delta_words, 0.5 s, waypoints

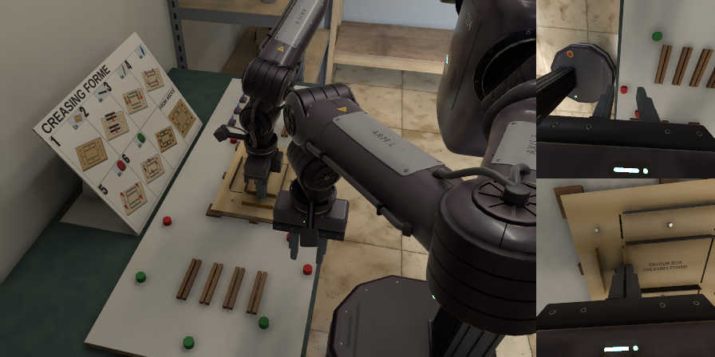R -17 690 703, 0 100 0, 22 0 97, 1. L 64 597 457, 0 100 0, -98 0 22, 32. Base. Camera 733, 0 68 73, 100 0 0

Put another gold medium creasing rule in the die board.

R away 1 tipaway 0 open 8 L right 0 tipaway 0 B500500500
